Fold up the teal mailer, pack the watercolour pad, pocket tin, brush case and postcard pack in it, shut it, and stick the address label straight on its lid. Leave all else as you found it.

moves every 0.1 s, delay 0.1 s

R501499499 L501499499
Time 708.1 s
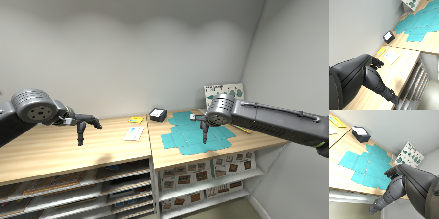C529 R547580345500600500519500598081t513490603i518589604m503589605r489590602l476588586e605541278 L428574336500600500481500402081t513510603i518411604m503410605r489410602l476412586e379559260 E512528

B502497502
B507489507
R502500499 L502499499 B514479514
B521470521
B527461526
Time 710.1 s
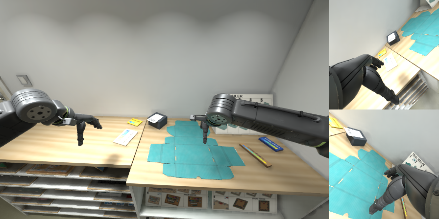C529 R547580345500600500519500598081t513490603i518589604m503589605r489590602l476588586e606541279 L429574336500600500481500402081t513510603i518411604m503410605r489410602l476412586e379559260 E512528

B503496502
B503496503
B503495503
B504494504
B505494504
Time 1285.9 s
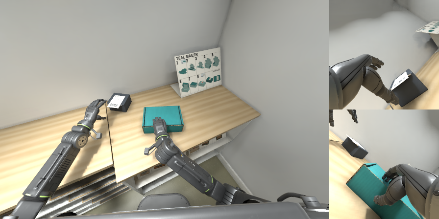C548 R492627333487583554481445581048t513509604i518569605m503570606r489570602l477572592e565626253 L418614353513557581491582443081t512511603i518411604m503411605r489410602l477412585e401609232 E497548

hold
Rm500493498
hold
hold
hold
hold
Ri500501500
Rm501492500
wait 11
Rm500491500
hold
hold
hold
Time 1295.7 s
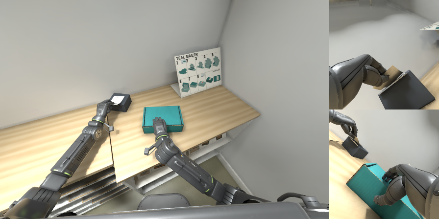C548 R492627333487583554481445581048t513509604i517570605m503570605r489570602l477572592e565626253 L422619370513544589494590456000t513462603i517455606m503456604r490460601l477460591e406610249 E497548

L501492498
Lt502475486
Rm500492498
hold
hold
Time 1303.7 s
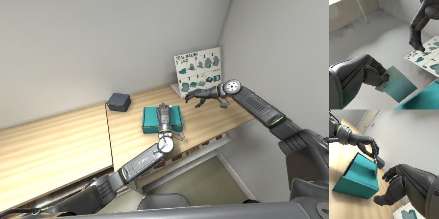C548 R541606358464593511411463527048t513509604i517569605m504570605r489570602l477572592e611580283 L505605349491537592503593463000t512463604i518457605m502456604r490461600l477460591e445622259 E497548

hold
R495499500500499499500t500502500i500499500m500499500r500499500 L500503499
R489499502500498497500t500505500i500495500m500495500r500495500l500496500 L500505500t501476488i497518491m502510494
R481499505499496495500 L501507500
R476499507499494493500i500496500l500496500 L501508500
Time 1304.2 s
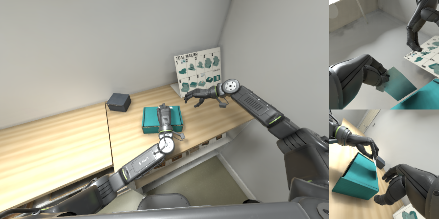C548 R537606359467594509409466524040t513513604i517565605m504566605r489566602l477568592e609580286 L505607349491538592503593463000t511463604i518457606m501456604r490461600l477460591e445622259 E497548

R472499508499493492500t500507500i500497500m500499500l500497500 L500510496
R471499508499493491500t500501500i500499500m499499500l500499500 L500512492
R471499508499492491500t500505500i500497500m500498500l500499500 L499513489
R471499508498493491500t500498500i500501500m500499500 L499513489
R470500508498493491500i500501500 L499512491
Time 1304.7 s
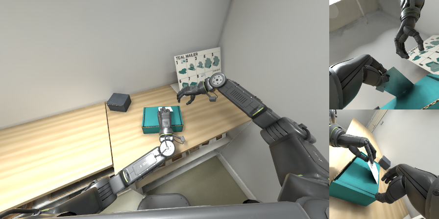C548 R527606362478597504404477515034t513517604i517563605m504564605r489565602l477567592e598578296 L505612347491538592503593463000t511464604i518457606m501456604r490461600l477460591e445623257 E497548

R470501507499493491500 L499511493
R469505503499493492500 L499509494
R469509500500494492500 L500508495
R469512497500495491500 L500507495
R469513496500495491500 L500507495
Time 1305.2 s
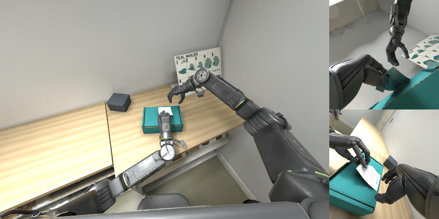C549 R515610363489599501401489507037t513515604i517564605m504564605r489565602l477567592e587576303 L506616345491538592503593463000t511464604i518457606m501456604r490461600l477460591e445624255 E497548

R469513496500495491500
R469512496500495492500
R473510497500496493500
R479509497500497494500
R487505498e487495505 Li497519490m503511494
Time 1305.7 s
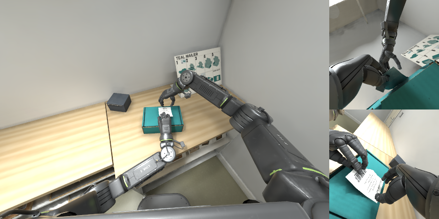C549 R505615362499600500400499501037t513515604i517564605m504564605r489565602l477567592e576576308 L506617344491538592503593463000t511464604i518457606m501456604r490461600l477460591e445624255 E497548

hold
hold
hold
hold
L500499498500498500500
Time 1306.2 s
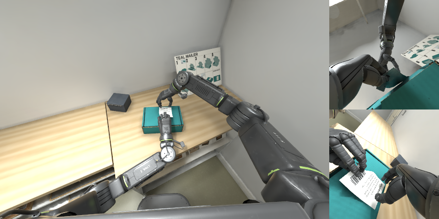C549 R504615362500600500400500501037t513515604i517564605m504564605r489565602l477567592e575575308 L506617344491538592503593463000t511464604i518458605m504455605r490461600l477460591e445624255 E497548

L500499498500497500500
L501499498500497500500
L501499498500497500500t503476487m500511493
L502499498500496500500
hold
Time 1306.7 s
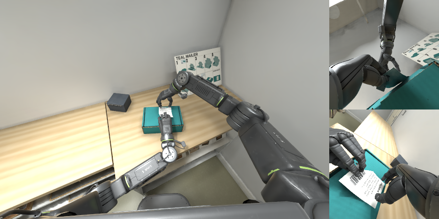C549 R504615362500600500400500501037t513515604i517564605m504564605r489565602l477567592e575575308 L506617344487538592505593463000t511463604i518458605m504455604r490461600l477460591e448624254 E497548

L501499499500497500500
hold
hold
hold
R499504500
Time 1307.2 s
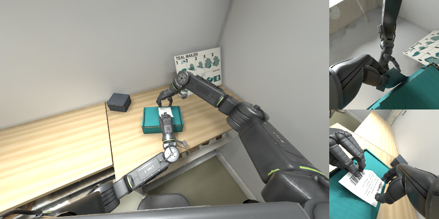C549 R504615362500600500400500501037t513515604i517564605m504564605r489565602l477567592e575575308 L506617344485538591506593463000t511464604i518458605m504455604r490461600l477460591e449624254 E497548

R499509501
R499514502
R500515502
R500513501
R500509501 Lt504476488
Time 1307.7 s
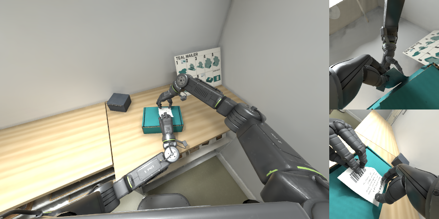C549 R504620363500600500400500500037t513515604i517564605m504564605r489565602l477567592e573577308 L506617344485538591506593463000t511464604i518458605m504455604r490461600l477460591e449624254 E497548

R500507500
R500506499
R500505499
R500505499
R500505499
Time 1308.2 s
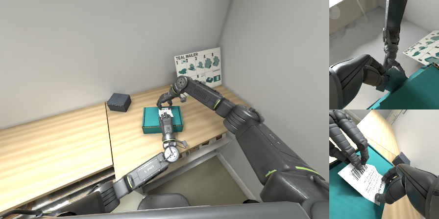C548 R504622364500600500400500500036t513515604i518564605m504563604r489565602l477567592e572578308 L506617344485538591506593463000t512464604i518457605m504456604r490461600l477460591e449624255 E497548

Rm499501501
hold
hold
Rm500502502 Lt502487495i499510496m500505497
Rt500500501 Lt500499500i500501500m500500501
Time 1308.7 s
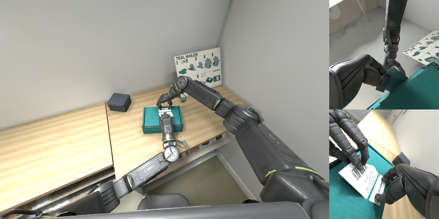C548 R504622364500600500400500500036t513514604i517563605m503563605r489565602l477567592e572578308 L506617344485538591506593463000t512464604i519457606m504456604r490461600l477460591e449624255 E497548

L500498499t500501500i500499500m500499500r500499500l500499500
Ri500501501m499503502 L500499499t500501500i499497500m500498500r500498500l500498500
Lt500502499i500498499m500498499r500497500l500497500
Rm499504501 Lt500502499i500495500m500497500r500496500l500496500
Lt501508499i501487499m500491500r500490501l499487500
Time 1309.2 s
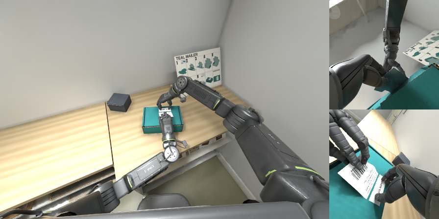C548 R504622364500600500400500500036t513515605i517565606m503563605r489565602l477567592e572578308 L506617344485538591506593463002t512469604i518457606m504453604r490457600l477456591e449624255 E497548

Ri500499499 Lt501509500i500486500m500492501
Rm500504501 Lt501509500i499491500r500491501l500491500
Lt501507500i499496500r500494501l500495500
Rt500499499
Ri500501500 L499499500i500501499l500498500
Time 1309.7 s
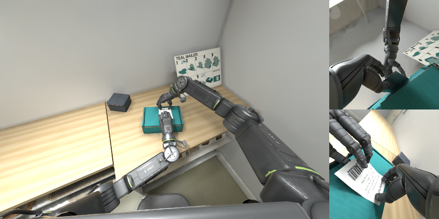C548 R504622364500600500400500501036t513515604i517563605m503564605r489565602l477567592e572578308 L506617344485538591506593463022t512480604i518445606m504446605r490446602l477444591e449624255 E497548

L500498497t502500500
Rt500499500m500504502 L500498492
Rm500505502 L501498487t501498501
L501498483t501496500
Ri500501501 L502498479t500494500
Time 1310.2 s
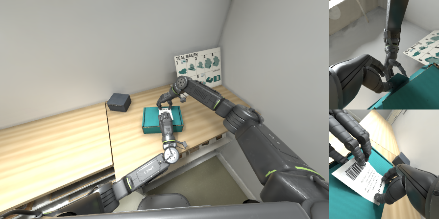C548 R504622364500600500400500500038t514514604i517564605m504564605r489565602l477567592e572578308 L506616341485538591506593463022t514480605i518446605m504446605r490446602l477443591e449625253 E497548

L502498477t500494499
Rt499503500i500499500m499501501 L501499477t499495499
Rt500508499i500496499m500497499 L501499477t500495499
Rt499500500i500499500m500499500 L500500481
Ri500501500 L500500488t499498500
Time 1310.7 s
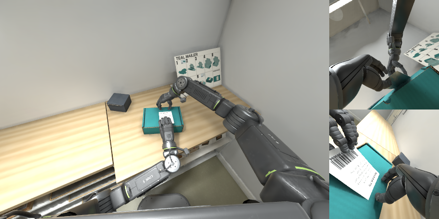C548 R504622364500600500400500500034t513517604i518562605m504565605r489565602l477567592e572578308 L507616332485538591506593463015t513474604i518446605m504446605r490446602l477443591e448626248 E497548

Rt499497501m500499501 Lt499500500
hold
Rt499496501i500503500
Ri500501500m500499501 Lt500501500
Lt500502500
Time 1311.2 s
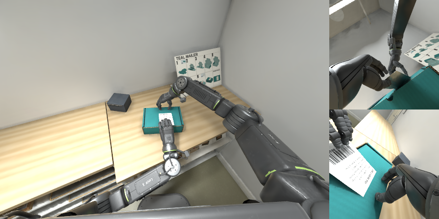C548 R504622364500600500400500500036t513516604i518565605m504564605r489565602l477567592e572578308 L507616332485538591506593463016t513474604i518446605m504446605r490446602l477443591e448626247 E497548

Rt498496500m499499501
Rt498495500 L501500500
L501500501t500501501
hold
hold
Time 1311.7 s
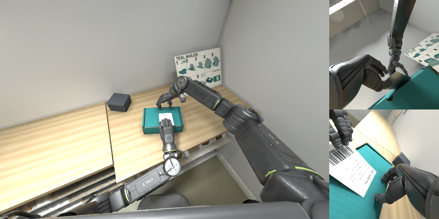C548 R503622364500600500400500500038t512514604i518565605m503564605r489565602l477567592e572578308 L507616332485538591506593463018t512476605i518446605m504446605r490446602l477443591e448626247 E497548

L501500500
hold
hold
R502499499
R501494498 Lt500500499
R500489498t500499500m500499501
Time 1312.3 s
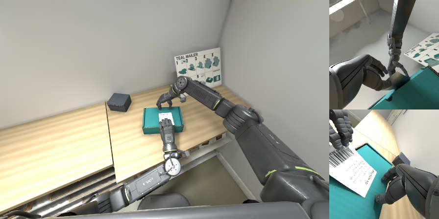C548 R504622364500600500400500500040t512512605i518565605m503564606r489565602l477567592e573578308 L507616332485538591506593463018t512476605i518446605m504446605r490446602l477443591e448626247 E497548

R499485498t501502500
R498482497t501503500m501500500 L499499501
R498482496 L498498504500501500500e497498508
R499487497m500501499 L498498508
R500492497 L498499510
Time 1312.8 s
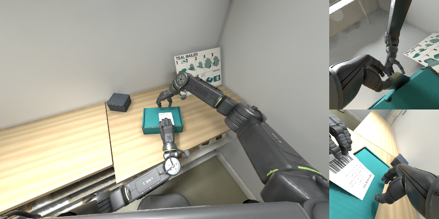C548 R503616363500600500400500501037t512514605i518565605m504564606r489565602l477567592e574575309 L507616333486538591506593462018t512476604i518446605m504446605r490446602l477443591e447626248 E497548

L499499511500501500500
L499499511t501500500
R500499497 L499499510501501500500
L498498510
R499499497 L498498510500501500500
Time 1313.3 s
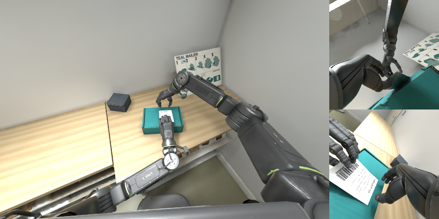C549 R503615362500600500400500501037t512514605i518565605m503564605r489565602l477567592e574575308 L507616338487537592505593463018t513476604i518446605m504446605r490446602l477443591e447625251 E497548

L498499510500501500500t500499500
L499500507
Lt499499501
hold
hold
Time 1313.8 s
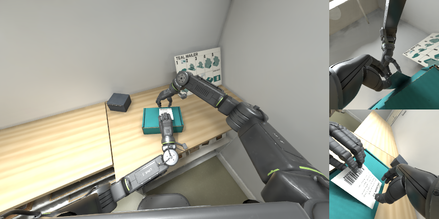C549 R503615362500600500400500501037t512514605i518565605m503564605r489565602l477567592e574575308 L506616340487538592505593463017t513475605i518446605m504446605r490446602l477443591e447625253 E497548

L499499499
hold
R501505499
R503516498
R504521498 Lt500501499
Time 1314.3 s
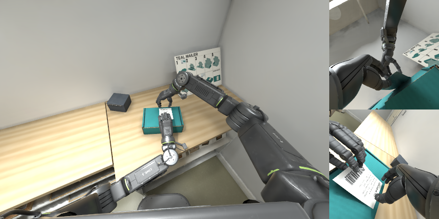C549 R504618362500600500400500501037t512514605i518565605m503564605r489565602l477567592e574576308 L506616341488538592505593463017t512475605i518446605m504446605r490446602l477443591e447625253 E497548

R502519498
R501514499
R500510499
R500507499
hold
